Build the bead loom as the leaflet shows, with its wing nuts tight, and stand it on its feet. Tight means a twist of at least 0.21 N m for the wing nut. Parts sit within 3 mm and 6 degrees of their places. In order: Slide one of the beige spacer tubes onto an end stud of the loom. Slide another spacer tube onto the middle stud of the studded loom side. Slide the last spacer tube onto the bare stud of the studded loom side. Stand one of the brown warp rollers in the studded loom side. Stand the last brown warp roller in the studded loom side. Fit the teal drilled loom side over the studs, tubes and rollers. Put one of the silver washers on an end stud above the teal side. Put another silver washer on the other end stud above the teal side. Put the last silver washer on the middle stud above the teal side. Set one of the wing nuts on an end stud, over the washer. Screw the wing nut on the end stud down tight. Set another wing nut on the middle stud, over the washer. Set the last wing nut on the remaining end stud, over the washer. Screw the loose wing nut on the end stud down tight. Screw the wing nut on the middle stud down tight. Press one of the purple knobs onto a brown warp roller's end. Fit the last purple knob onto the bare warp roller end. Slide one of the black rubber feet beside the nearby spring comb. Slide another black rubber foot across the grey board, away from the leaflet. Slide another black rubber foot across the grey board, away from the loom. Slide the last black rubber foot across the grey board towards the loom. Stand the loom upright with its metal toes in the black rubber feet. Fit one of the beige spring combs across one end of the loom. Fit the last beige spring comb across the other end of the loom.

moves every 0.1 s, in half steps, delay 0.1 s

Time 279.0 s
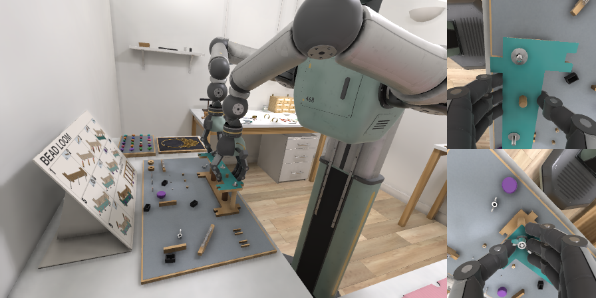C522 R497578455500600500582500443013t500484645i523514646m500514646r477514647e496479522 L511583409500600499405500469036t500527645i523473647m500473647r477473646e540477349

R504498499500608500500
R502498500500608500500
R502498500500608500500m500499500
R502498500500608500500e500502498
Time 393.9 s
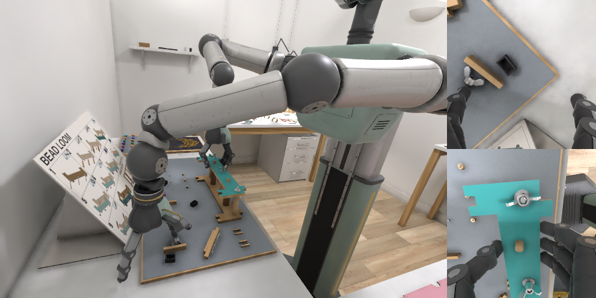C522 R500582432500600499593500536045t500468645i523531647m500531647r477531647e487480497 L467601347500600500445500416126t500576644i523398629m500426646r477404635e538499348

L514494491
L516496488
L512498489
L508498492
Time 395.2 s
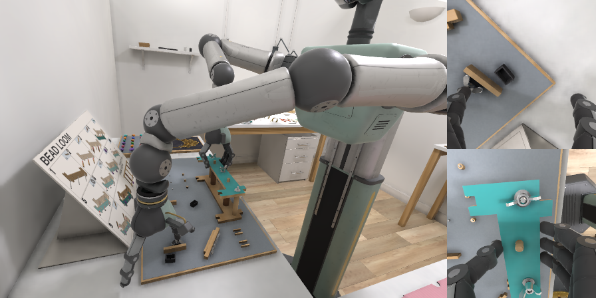C522 R500582432500600499593500536045t500468645i523531647m500531647r477531647e487480497 L470602344500600500446500416126t500576644i523398629m500425646r477404635e540499344

L502500508
L501500512
L499498513
L498498511
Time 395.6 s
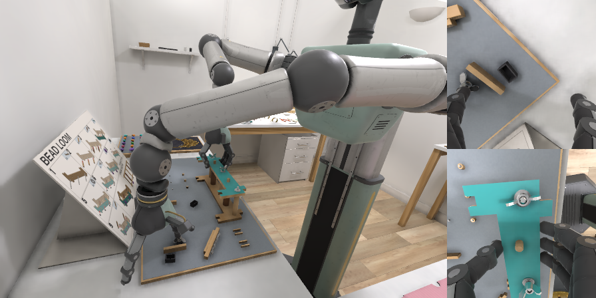C522 R500582432500600499593500536045t500468645i523531647m500531647r477531647e487480497 L469602346501600500445500416126t500576644i523398629m500425646r477404635e539499345

L500500508
L500500508
L501498506
hold
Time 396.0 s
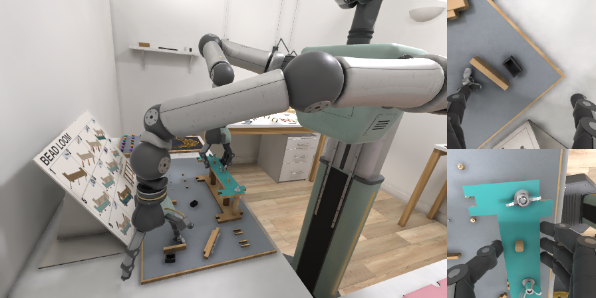C522 R500582432500600499593500536045t500468645i523531647m500531647r477531647e487480497 L468602348501600500446500416126t500576644i523398629m500425646r477404635e539500347

hold
hold
L506494499500496500500
L509492496500492500500
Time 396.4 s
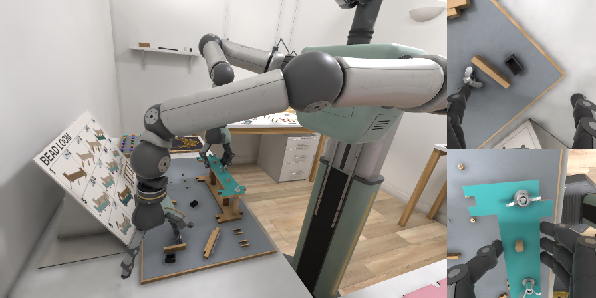C522 R500582432500600499593500536045t500468645i523531647m500531647r477531647e487480497 L468602349501600500446500416126t500576644i523398629m500425646r477404635e539499347

L515490493500484500500
L522490489500476500500
L528492488500470500500
L532496487500466500500
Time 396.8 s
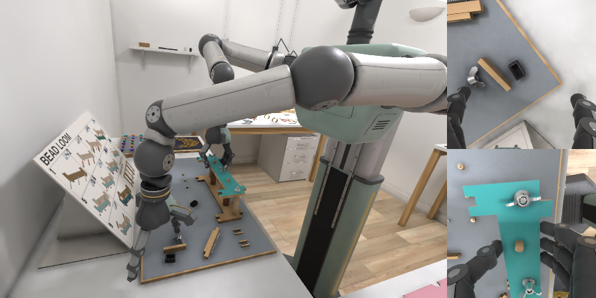C522 R500582433500600499593500536045t500468645i523531647m500531647r477531647e487480497 L471600347501600499458500409126t500576644i523398629m500425646r477404635e540498343

L532498489500464502500
L531498491500464500500
L527498492500468500500
L523500495502474500500
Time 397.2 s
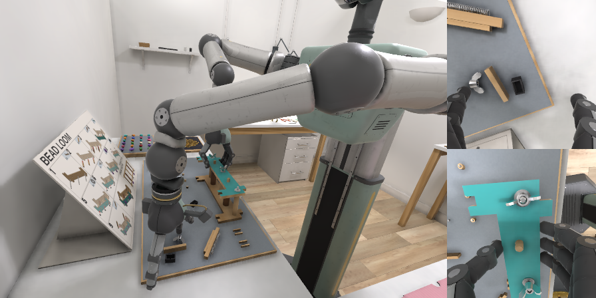C522 R500582432500600499593500536045t500468645i523531647m500531647r477531647e487480497 L477600345500600499484499401126t500576644i523398629m500425646r477404635e544497334

L520502496502482500500
L512502499500488500500
L506500499
L504500499500498500500
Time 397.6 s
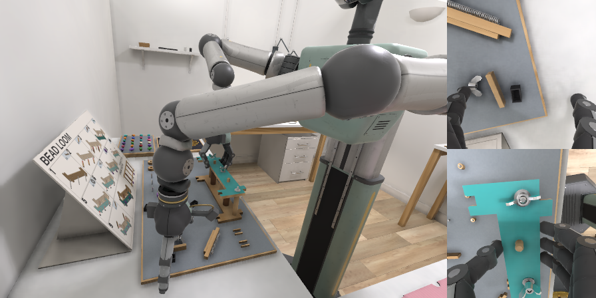C522 R500582432500600499593500536045t500468645i523531647m500531647r477531647e487480497 L480600344500600500496500400126t500576644i523398629m500425646r477404635e547498329

hold
hold
L502500500
L502504500
L502506502
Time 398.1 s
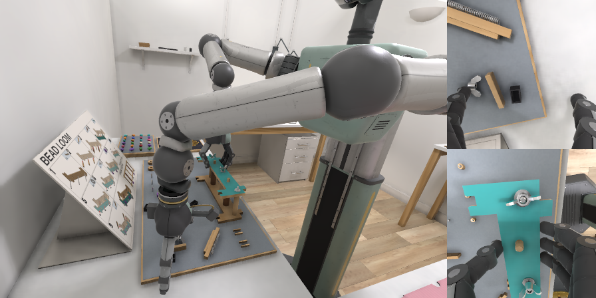C522 R500582432500600499593500536045t500468645i523531647m500531647r477531647e487480497 L480601344500600500497500400126t500576644i523398629m500425646r477404635e547498329

L502504502
L503502503
L504500507
L505500511
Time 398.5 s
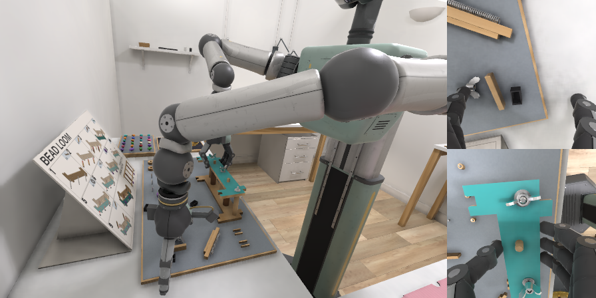C522 R500582432500600499593500536045t500468645i523531647m500531647r477531647e487480497 L480602345500600500497500400126t500576644i523398629m500425646r477404635e547499330

L503500512
L502500510
L502502510
L504502509
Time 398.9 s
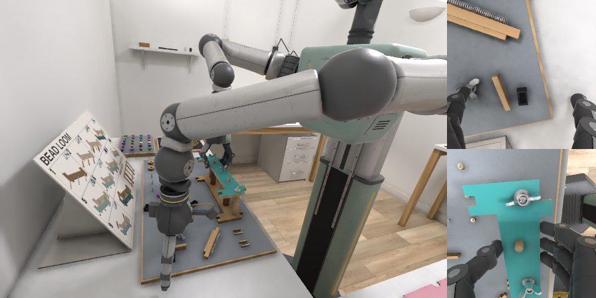C522 R500582432500600499593500536045t500468645i523531647m500531647r477531647e487480497 L480602347500600500497500400126t500576644i523398629m500425646r477404635e546499330

L504502507
hold
hold
hold
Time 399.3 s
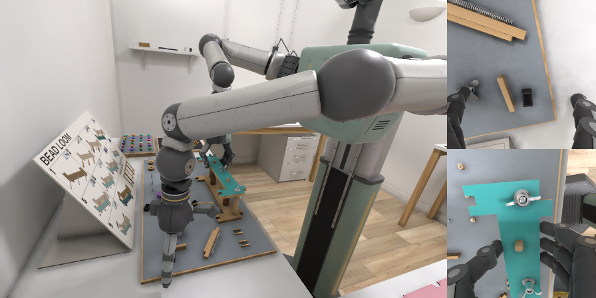C522 R500582432500600499593500536045t500468645i523531647m500531647r477531647e487480497 L480602348500600500497500400126t500576644i523398629m500425646r477404635e546499330

hold
hold
hold
hold
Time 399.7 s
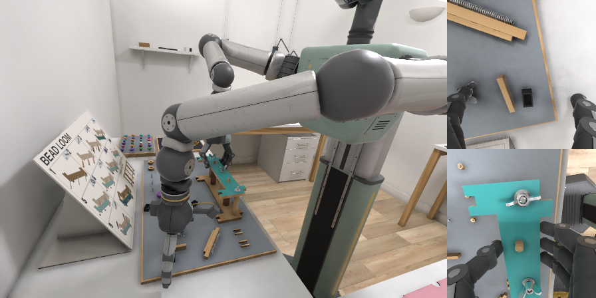C522 R500582432500600499593500536045t500468645i523531647m500531647r477531647e487480497 L480602348500600500497500400126t500576644i523398629m500425646r477404635e546499331

hold
L504492499500498500500
L506488501500494500500
L511484502500486500500
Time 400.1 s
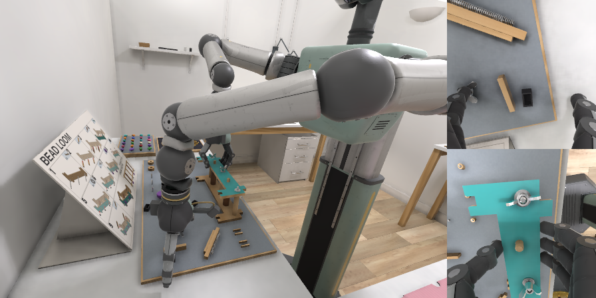C522 R500582432500600499593500536045t500468645i523531647m500531647r477531647e487480497 L481601348500600500499500400126t500576644i523398629m500426646r477404635e547499330

L516486500500478500500
L520488500500470500500
L522492505500464500500e508498488
L524494507500462500500e508494488
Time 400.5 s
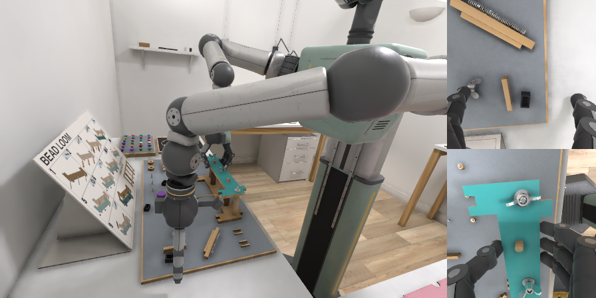C522 R500582432500600499593500536045t500468645i523531647m500531647r477531647e487480497 L484599349500600500520500402126t500576644i523398629m500426646r477404635e549498326

L524494507500462500500e508496488
L524496509500462500500
L525500511500460500500e506500490
L523500513500462500500e503492495
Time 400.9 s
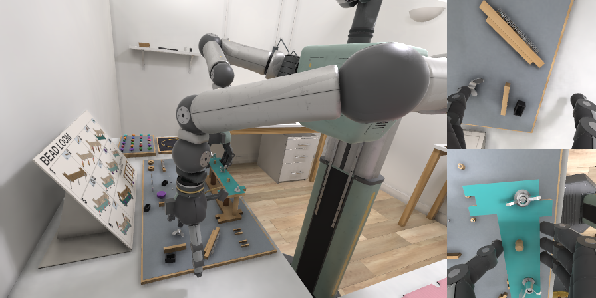C522 R500582432500600499593500536045t500468645i523531647m500531647r477531647e487480497 L489598351500600500548499412126t500576644i523398629m500426646r477404635e551497323

L521496514502462500500e505498493
L519496514502462500500e505506493
L520500516500462500500e500500498
L516500519500462500500e497494503
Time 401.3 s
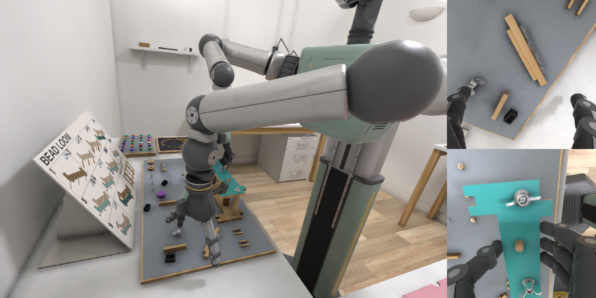C522 R500582432500600499593500536045t500468645i523531647m500531647r477531647e487480497 L493598355500600500571500429126t500576644i523398629m500426646r477404635e552496321

L515498521500462500500e497498505
L515500523500462500500e497508503
L513498522500462500500e495500505
L513498522500462500500e494492510
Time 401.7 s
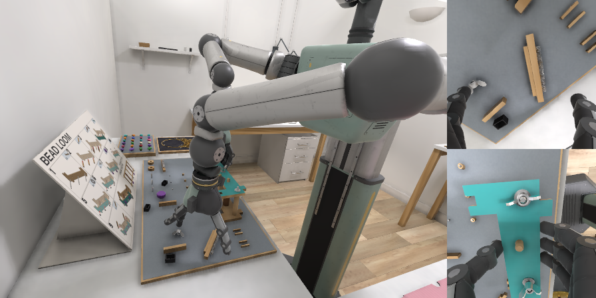C522 R500582432500600499593500536045t500468645i523531647m500531647r477531647e487480497 L496598359500600500588500453126t500576644i523398629m500426646r477404635e552496322

L509498525500462500500e492500510
L508502525502460500500e492510508
L507506523502462500500
L506508517500470500500
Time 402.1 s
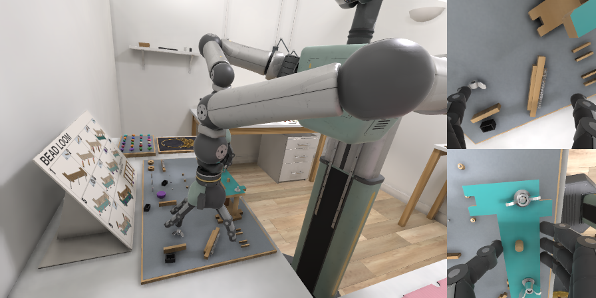C522 R500582432500600499593500536045t500468645i523531647m500531647r477531647e487480497 L497598364500600501597500477126t500576644i523398629m500426646r477404635e551496323

L505508513500480500500e492504510
L502502508500488500500e492496510
hold
hold
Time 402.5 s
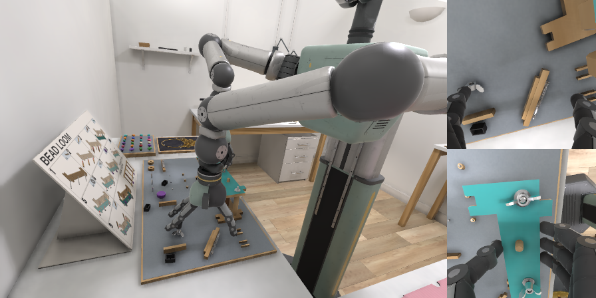C522 R500582432500600499593500536045t500468645i523531647m500531647r477531647e487479497 L497600366501600500600499491126t500576644i523398629m500426646r477404635e550497325

hold
L503504497
L503508497
L502510498
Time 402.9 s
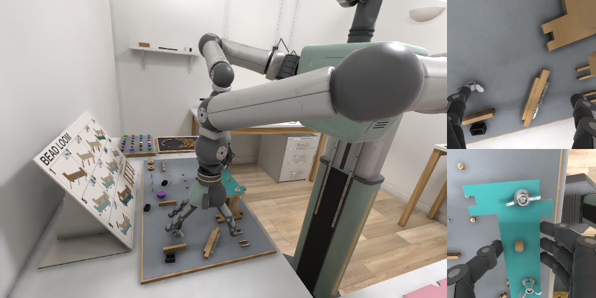C522 R500582432500600499593500536045t500468645i523531647m500531647r477531647e487479497 L497601366501600500600499491126t500576644i523398629m500426646r477404635e550498325

L500506502
L502502510
L504500518
L504500520
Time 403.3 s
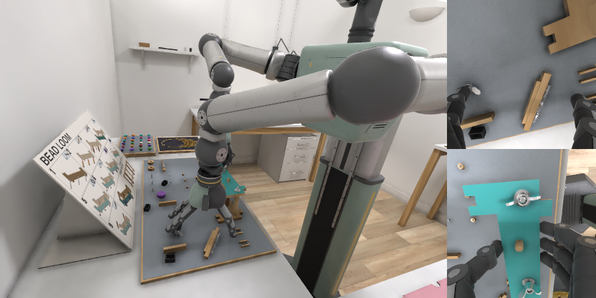C522 R500582432500600499593500536045t500468645i523531647m500531647r477531647e487479497 L497602367500600501600500490126t500576644i523398629m500425646r477404635e550498325

L504500518
L501496514
L500490508
L501480504
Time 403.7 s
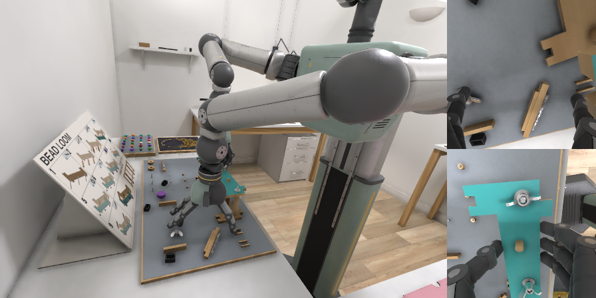C522 R500582432500600499593500536045t500468645i523531647m500531647r477531647e487479497 L497601371501600500600499490126t500576644i523398629m500425646r477404635e548499327

L502474500
L502472498e500478498
L501478496e500474498
L502486498e498484502
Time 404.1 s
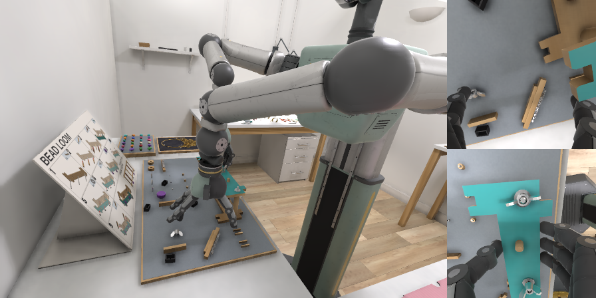C522 R500582432500600499593500536045t500468645i523531647m500531647r477531647e487480497 L497597371500600500600500490126t500576644i523398629m500426646r477404635e548496327

hold
L504500499
hold
hold
L501500496500496500500
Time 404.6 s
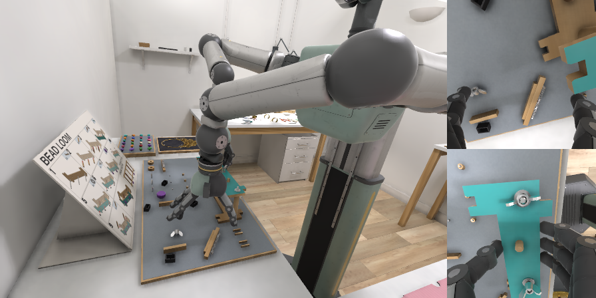C522 R500582432500600499593500536045t500468645i523531647m500531647r477531647e487480497 L497596371501600500600499490126t500576644i523398629m500426646r477404635e549493327

L500502492500492500500
L499506488500488500500
L497512486500486502500
L497514488500488502500
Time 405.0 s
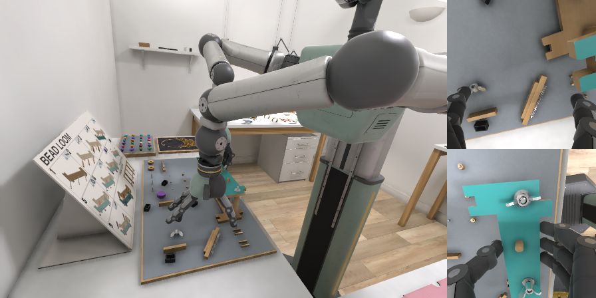C522 R500582432500600499593500536045t500468645i523531647m500531647r477531647e487480497 L497597369501600500600499497126t500576644i523398629m500426646r477404635e549495326

L500514490500490500500
L503512493
L503508497
L502502500
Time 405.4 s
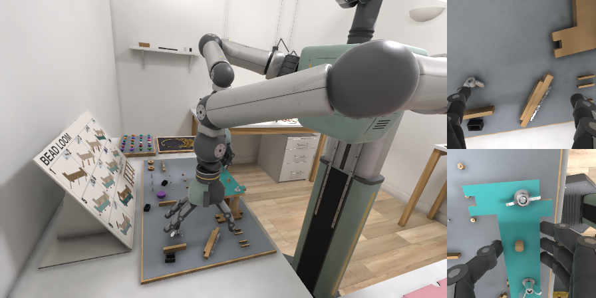C522 R500582432500600499593500536045t500468645i523531647m500531647r477531647e487480497 L496600367501600501600499503126t500576644i523398629m500426646r477404635e549497326

hold
hold
hold
L500502500
L500504500
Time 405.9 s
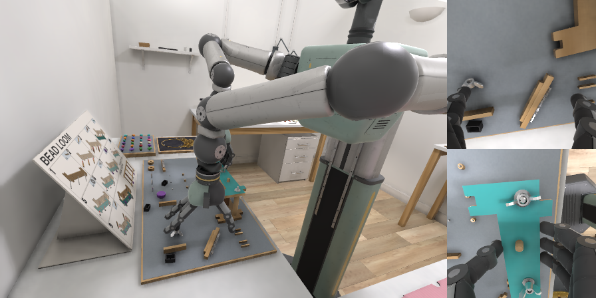C522 R500582432500600499593500536045t500468645i523531647m500531647r477531647e487480497 L496600367500600501600500503126t500576644i523398629m500426646r477404635e549497326

L500504500
L500504502
L501504506
L500504510
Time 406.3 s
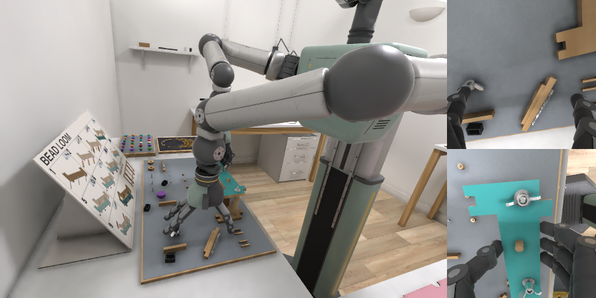C522 R500582432500600499593500536045t500468645i523531647m500531647r477531647e487480497 L496601368500600501600500503126t500576644i523398629m500425646r477404635e549498326

L499502513
L499500515
L499502515
L501502512
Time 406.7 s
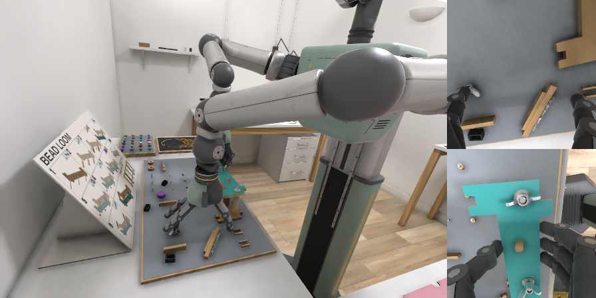C522 R500582432500600499593500536045t500468645i523531647m500531647r477531647e487480497 L495602371500600500600500503126t500576644i523398629m500425646r477404635e547499329

L500502510
L502504510
hold
hold
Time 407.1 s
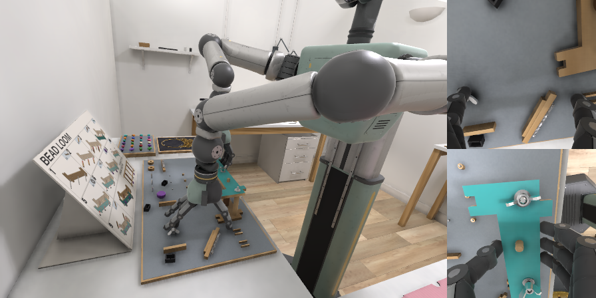C522 R500582432500600499593500536045t500468645i523531647m500531647r477531647e487480497 L495603373500600500600500503126t500576644i523398629m500425646r477404635e546499330

hold
L502492500
L500486500
L497484495
L495488489
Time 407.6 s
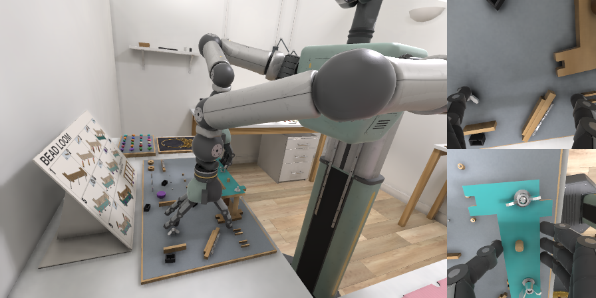C522 R500582432500600499593500536045t500468645i523531647m500531647r477531647e487480497 L494601373500600501600500503126t500576644i523398629m500425646r477404635e547498330

L494492483
L494496481
L497500486
hold
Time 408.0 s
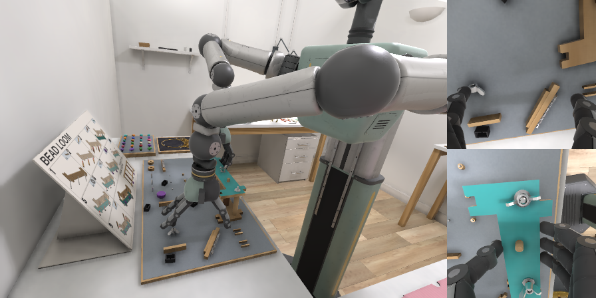C522 R500582432500600499593500536045t500468645i523531647m500531647r477531647e487480497 L493600370500600501600500503126t500576644i523398629m500425646r477404635e547498329

hold
hold
L504502499
L504506499
L504508501
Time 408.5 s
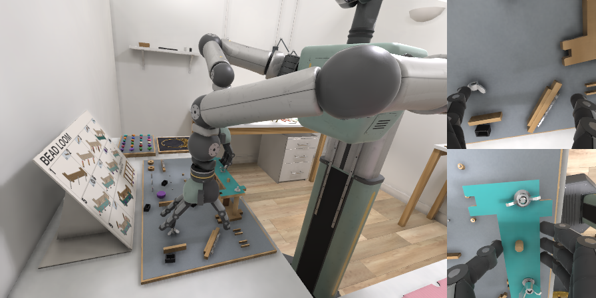C522 R500582432500600499593500536045t500468645i523531647m500531647r477531647e487480497 L493600370500600501600500503126t500576644i523398629m500425646r477404635e547498329

L502506502
L501504504
L502502508
L502500508e494496510
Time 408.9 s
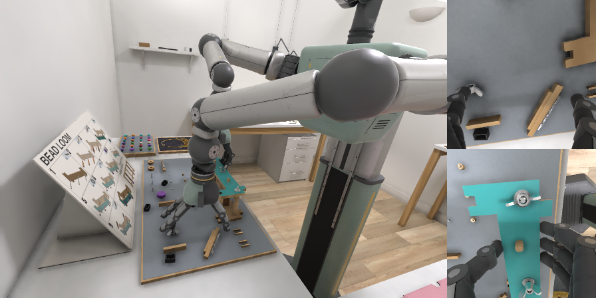C522 R500582432500600499593500536045t500468645i523531647m500531647r477531647e487480497 L493602370500600501600500503126t500576644i523398629m500425646r477404635e547499330

L502500508
hold
L500498502
hold
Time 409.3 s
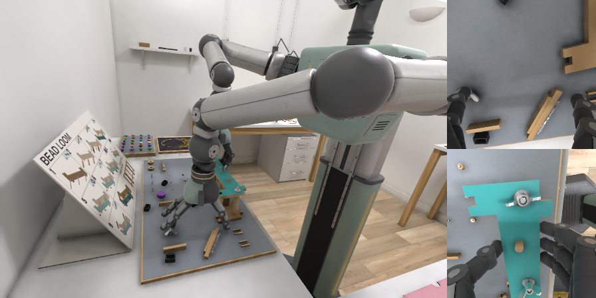C522 R500582432500600499593500536045t500468645i523531647m500531647r477531647e487480497 L493602372500600500600500503126t500576644i523398629m500425646r477404635e546498331

hold
L500478498
L495462495500498500500
L476468495500492500500
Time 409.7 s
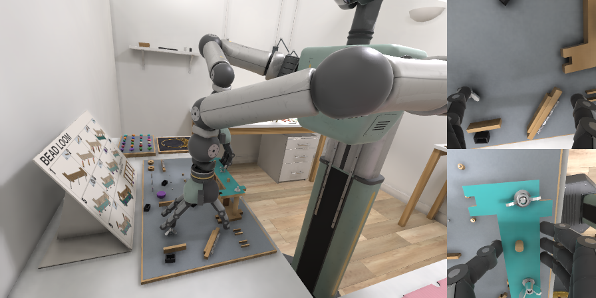C522 R500582432500600499593500536045t500468645i523531647m500531647r477531647e487480497 L492599371500600501600500503126t500576644i523398629m500426646r477404635e546496331

L461486492500488500500
L451492492500486500500
L451494492500486500500
L456494493500488502500
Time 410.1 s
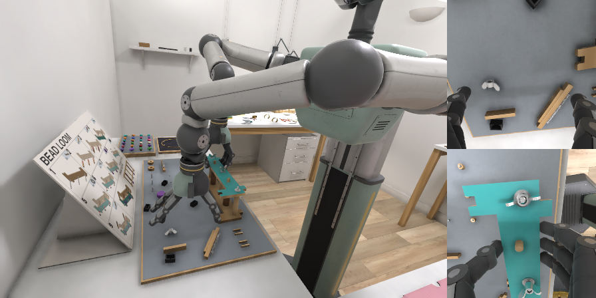C522 R500582432500600499593500536045t500468645i523531647m500531647r477531647e487480497 L483596370501600501599499512126t500576644i523398629m500426646r477404635e543496338

L460496496500488502500
L477496497
hold
hold
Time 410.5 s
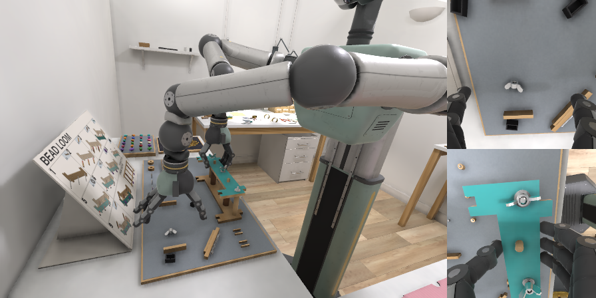C522 R500582433500600499593500536045t500468645i523531647m500531647r477531647e487480497 L476595370500600501598499519126t500576644i523398629m500426646r477404635e540497343

hold
Lt500494503i500504503m500504502r500499500
Lt500471510i500524517m500519507r500520512
Lt500437510i500558527m500542510r500550521
